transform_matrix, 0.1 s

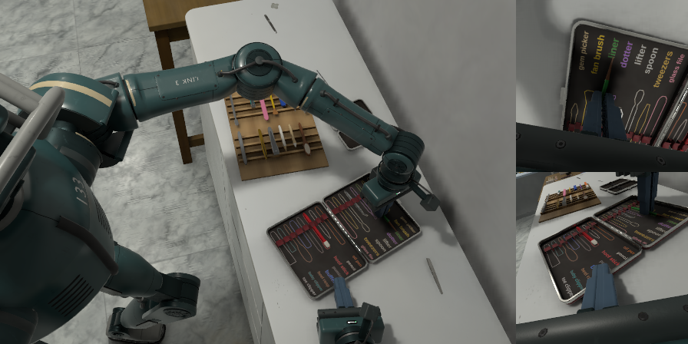R 536 100 818, -19 90 -39, 98 21 1, 0. L 613 285 807, 3 -2 -100, -77 -64 -1, 4. Base. Camera 422 -244 1747, -8 52 -85, 99 16 1
right matrix: -0.091 0.978 -0.189 0.536 0.382 0.210 0.900 0.100 0.920 0.009 -0.392 0.818; gripper: 0.000
left matrix: 0.642 -0.766 0.031 0.613 -0.765 -0.643 -0.024 0.285 0.038 -0.008 -0.999 0.807; gripper: 0.004
base: 0.000 0.000 0.000

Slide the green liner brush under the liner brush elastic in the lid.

right matrix: -0.090 0.978 -0.190 0.535 0.395 0.210 0.894 0.099 0.914 0.006 -0.405 0.812
left matrix: 0.643 -0.766 0.023 0.604 -0.766 -0.643 -0.020 0.296 0.030 -0.005 -1.000 0.806; gripper: 0.000
